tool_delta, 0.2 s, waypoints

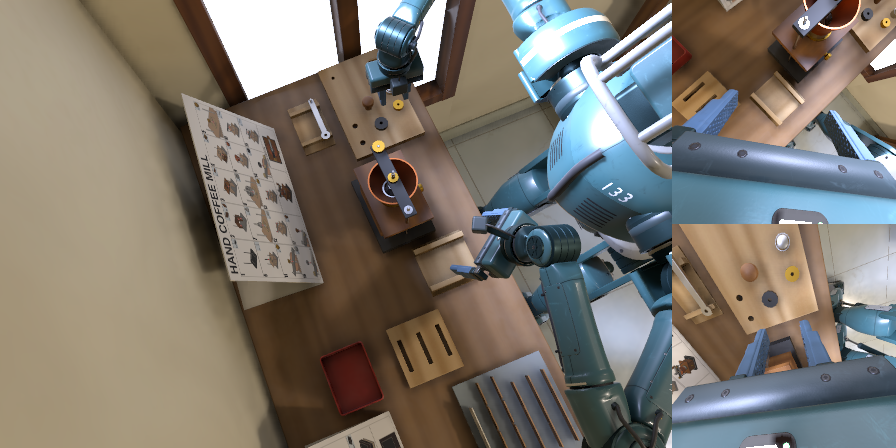R 33 1082 642, 0 100 0, 97 0 25, 40. L 169 1003 279, -41 87 28, 55 0 84, 110. Base. Camera 1241, -8 95 31, 100 9 0

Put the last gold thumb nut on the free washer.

R524513519500500486500 B500500500
